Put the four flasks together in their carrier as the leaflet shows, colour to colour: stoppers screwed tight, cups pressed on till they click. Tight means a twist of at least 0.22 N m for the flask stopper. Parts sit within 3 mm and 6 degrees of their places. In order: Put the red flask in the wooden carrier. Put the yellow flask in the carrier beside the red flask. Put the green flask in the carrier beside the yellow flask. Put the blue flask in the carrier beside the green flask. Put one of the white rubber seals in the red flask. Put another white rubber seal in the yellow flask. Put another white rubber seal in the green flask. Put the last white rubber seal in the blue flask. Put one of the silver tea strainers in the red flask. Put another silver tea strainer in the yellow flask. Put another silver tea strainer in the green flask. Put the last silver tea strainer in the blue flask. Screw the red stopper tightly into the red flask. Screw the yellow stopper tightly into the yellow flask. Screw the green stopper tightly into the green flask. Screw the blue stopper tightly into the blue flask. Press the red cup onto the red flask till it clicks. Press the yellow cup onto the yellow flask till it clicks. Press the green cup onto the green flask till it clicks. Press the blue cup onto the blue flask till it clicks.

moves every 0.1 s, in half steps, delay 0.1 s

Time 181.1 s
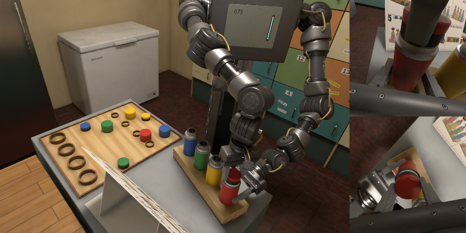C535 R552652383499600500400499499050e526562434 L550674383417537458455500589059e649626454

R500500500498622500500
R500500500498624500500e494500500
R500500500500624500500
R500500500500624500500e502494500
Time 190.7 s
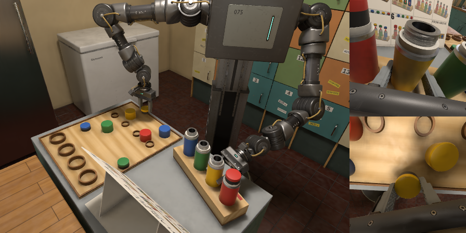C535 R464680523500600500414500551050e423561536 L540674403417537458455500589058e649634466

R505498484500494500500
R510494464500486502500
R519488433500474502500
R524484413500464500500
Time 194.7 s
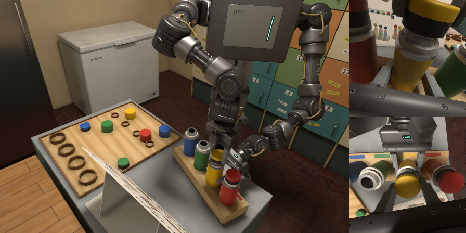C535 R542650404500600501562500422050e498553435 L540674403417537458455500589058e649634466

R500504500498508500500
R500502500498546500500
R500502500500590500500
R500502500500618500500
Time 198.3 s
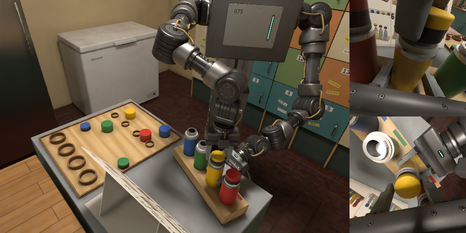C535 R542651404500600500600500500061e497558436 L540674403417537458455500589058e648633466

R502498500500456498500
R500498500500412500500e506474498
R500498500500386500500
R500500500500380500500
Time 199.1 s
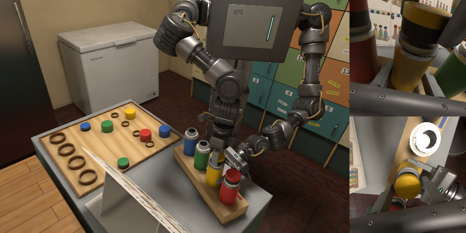C535 R542651404500600500528500596061e500549435 L540674403417537458455500589058e648634466

R500500500500380500500
R500500500500380500500
R500500500500380500500
R500500500500380498500e504490500
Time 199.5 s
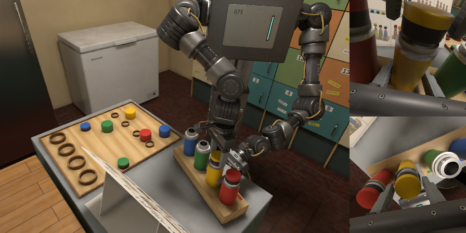C535 R542651404500600500450499586061e503545434 L540674403417537458455500589058e648634466

R500498500500380498500e498496500
R498500500500380500500e494504500
R498500500498380500500
R500500502500378500500e500500500
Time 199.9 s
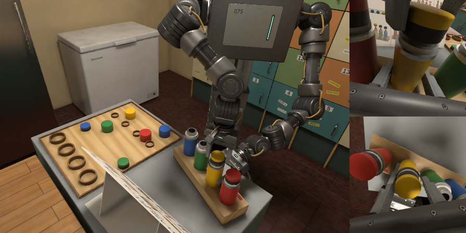C535 R542651404500600500403500523061e503545434 L540674403417537458455500589058e648634466

R502498500500380500500e498500500
R502500502500380500500e496506500
R500500500500380498500e496502500
R500498500500380498500e494502500
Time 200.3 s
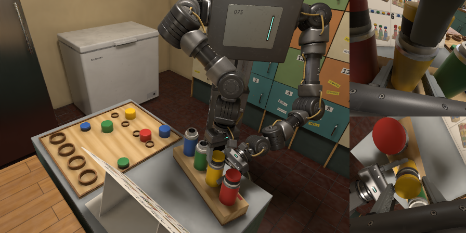C535 R542651404500600500416500446061e503545434 L540674403417537458455500589058e649634466

R500500500500380500500
R500502500500386500500e500502500
R500500500500424500500
R500500500500466500500
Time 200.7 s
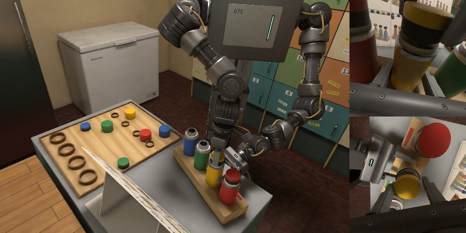C535 R542651404500600500472500404061e502545434 L540674403417537458455500589058e648634466

hold
R500500500500500500460
R500500500500500500460
R500500500500500500460
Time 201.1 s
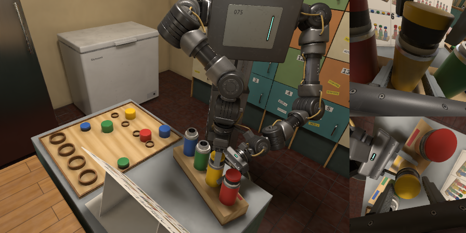C535 R542651404500600500475500403056e503545434 L540674403417537458455500589058e649634466

R500500500500500500460
R500500500500502500490
R500500500500500500490
R500500500500508500490
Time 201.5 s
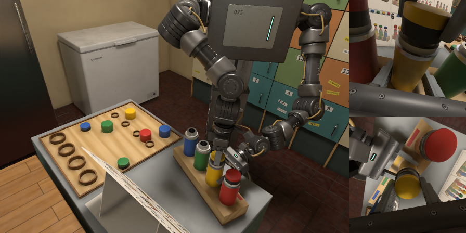C535 R542651404500600500474500403050e503545434 L540674403417537458455500589058e649634466

R500500500500546500500
R500500500500590500500
R500500500500616500500
R500500500500622500500
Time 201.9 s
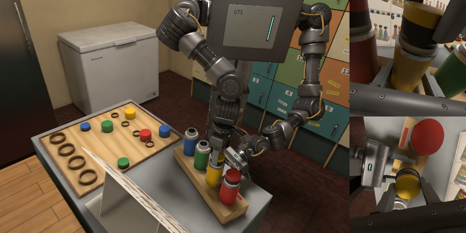C535 R542651404500600500432500427050e500548435 L540674403417537458455500589058e649634466

R500500500500622500500
R500500502500624500500
R500500500500624500500
R500500500500624500500
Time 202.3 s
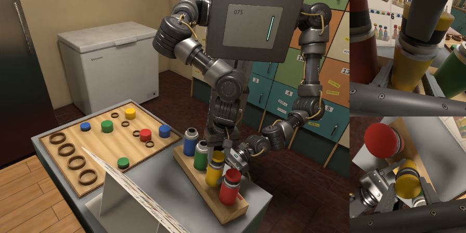C535 R542651404500600500400500500050e497555435 L540674403417537458455500589058e649634466

R500500500500624500500e494518502
R500500500500624500500e496506502
R500500502500622500500e502496498
R502500500500624500500
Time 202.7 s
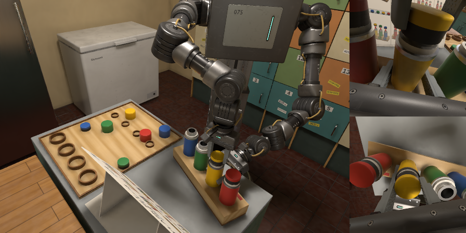C535 R542651404500600500432500573050e496557435 L540674403417537458455500589058e649634466

R502500500500624500500e502498500
R500500500500624500500
R500500500500624500500e504492498
R500500500500624500500
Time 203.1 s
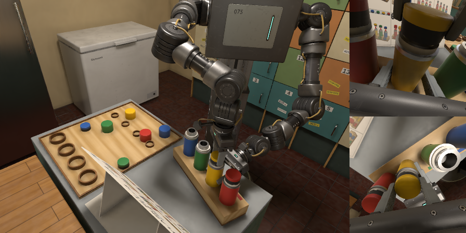C535 R542651404500600500509500600050e496558436 L540674403417537458455500589058e648634466

R500500500500624500500e504496498
R500500500500624500500e500502500
R500500500500622500500e502492500
R500500500500624500500
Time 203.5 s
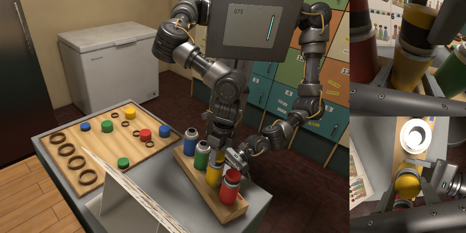C535 R542651404500600500579500561050e497557435 L540674403417537458455500589058e648634466

R500500500500624500500
R500500500500618500500e496524502
R500500500500578498500
hold
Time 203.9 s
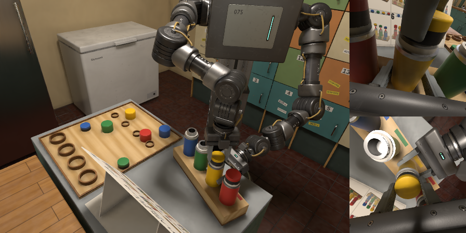C535 R542652404500600500600500493050e496561436 L540674403417537458455500589058e648634466

R500500500500506500500
hold
hold
R500500500500500500514
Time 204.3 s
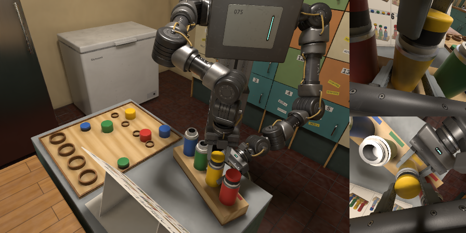C535 R542652404500600500599500490050e496561436 L540674403417537458455500589058e648634466

R500500500500500500511
hold
hold
R500500502500476500500
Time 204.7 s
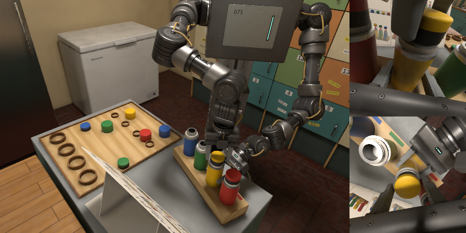C535 R542652404500600500599500490061e496561436 L540674403417537458455500589058e648634466

R500500502500432500500
R500500500500394500500
R500498500500378500500e508470496
R500500500500378500500
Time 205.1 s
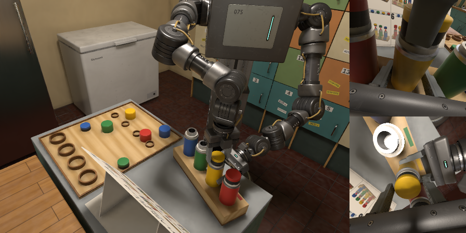C535 R542652404500600500593500537061e496559436 L540674403417537458455500589058e648634466

R500500500500378500500
R500500500500378498500e508470496
R500498500500378500500
R500498500500378500500
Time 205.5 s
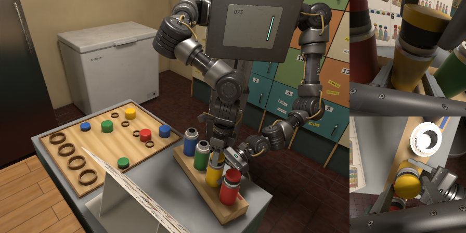C535 R542652404500600500526500597061e499552435 L540674403417537458455500589058e648634466

R502500500500378500500
R500500500500376500500e516466497
R498500500500376500500
R498498500500378500500e510482500
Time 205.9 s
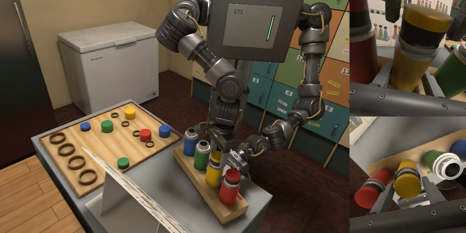C535 R542652404500600500447500585061e502546434 L540674403417537458455500589058e648633466

R500500500500378500500
R500500500500378500500e500496500
R500498500500376500500e498500500
R500500502500378500500
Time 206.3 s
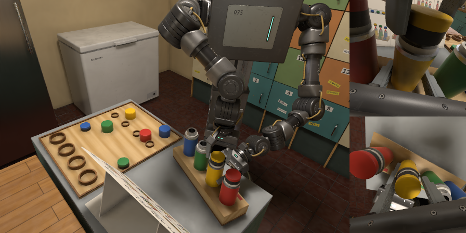C535 R542652404500600500402500519061e503545434 L540674403417537458455500589058e649634466

R500500500500376498500e498498500
R500498500500378498500e494502500
R500500500500378500500e496504500
R498500500500378500500e500502500
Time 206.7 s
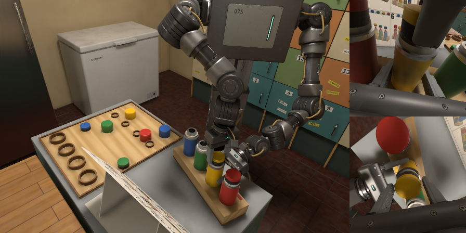C535 R542651404500600500419500441061e502545434 L540674403417537458455500589058e648633466

R500500500500376500500e502500500
R500498500500400500500e496502500
R500502500500444500500
R500500500
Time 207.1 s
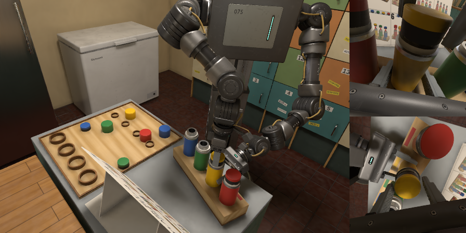C535 R542652404500600500472500404061e502545434 L540674403417537458455500589058e648634466

hold
R502498500500502500460
R502500500500502500460
R500500500500500500460
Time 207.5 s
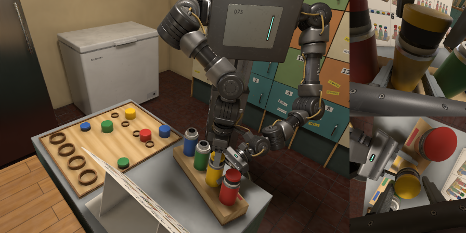C535 R542651404500600500472500404051e503545434 L540674403417537458455500589058e648634466

R500500500500500500460
R500500500500500500490
R500500500500500500490
R500500500500524500490
R500500500500568500500
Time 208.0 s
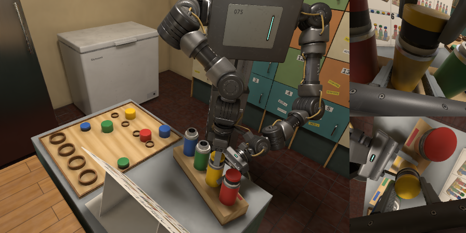C535 R542651404500600500472500404050e502546434 L540674403417537458455500589058e648634466

R500500500500606500500
R500502500500622500500
R500502500500624500500
R500502500500624500500
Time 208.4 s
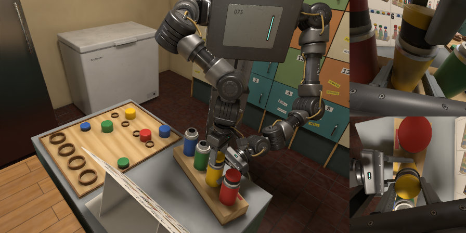C535 R542652404500600500417500444050e499552435 L540674403417537458455500589058e648634466

R500502500500624500500
R500502500500624500500
R500502502500624500500e492524502
R500502500500622500500e498512500
